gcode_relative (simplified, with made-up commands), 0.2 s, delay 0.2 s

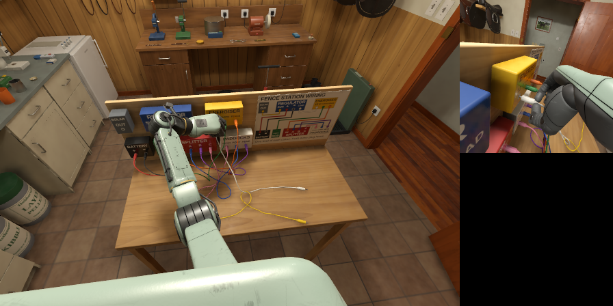R 58 739 258, 29 42 -86, 95 -1 32, 0, tips 22 44 129, 25 67 131, 8 52 89, -14 48 79. Base. Head 83 48. Camera 39 78 847, 8 66 -74, 99 -12 0

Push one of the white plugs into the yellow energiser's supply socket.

G91 G1 X0.0 Y3.2 Z1.4 A0.0 B0.0 C0.0 S0.4
M100 (thumb) 0.2 2.2 -1.0
M100 (index) 0.6 -2.3 -1.0
M100 (middle) 0.0 0.4 -2.2
M100 (ring) 0.0 -0.2 -1.3
